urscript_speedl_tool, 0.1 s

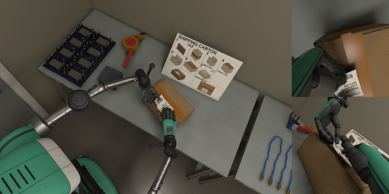R 201 1214 419, -1 76 65, -1 -65 76, 0, tips 55 104 75, 21 110 122, 4 111 124, -13 109 121, -32 103 103. L 163 1174 534, 76 53 -38, 46 -85 -26, 0, tips 14 -39 124, 21 -49 125, 4 -49 123, -12 -47 121, -28 -49 110. Base. Camera 2122, 7 91 42, 100 -8 0

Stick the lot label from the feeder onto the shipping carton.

speedl(in_tool([-0.003, 0.000, 0.012, 0.00, 0.00, 0.00]), a=5) # right
rq_move(255) # right
set_thumb([0.000, 0.000, 0.000]) # right
set_index([0.000, 0.000, 0.000]) # right
set_middle([0.000, 0.000, 0.000]) # right
set_ring([0.000, 0.000, 0.000]) # right
set_little([0.000, 0.000, 0.000]) # right
speedl(in_tool([0.000, 0.000, 0.000, 0.00, 0.00, 0.00]), a=5) # left
rq_move(255) # left
set_thumb([0.000, 0.000, 0.000]) # left
set_index([0.000, 0.000, 0.000]) # left
set_middle([0.000, 0.000, 0.000]) # left
set_ring([0.000, 0.000, 0.000]) # left
set_little([0.000, 0.000, 0.000]) # left
set_base([0.000, 0.000, 0.00])
